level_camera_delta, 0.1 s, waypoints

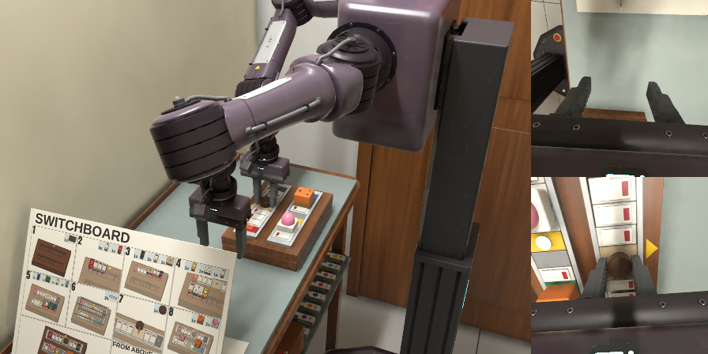R -8 844 1231, 1 100 0, -92 1 39, 29. L -93 754 938, 0 100 0, -92 0 39, 70. Base. Camera 935, -1 53 85, 100 1 0

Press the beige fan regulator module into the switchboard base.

R501505501501499501491 L500500500501499500500 B500500500
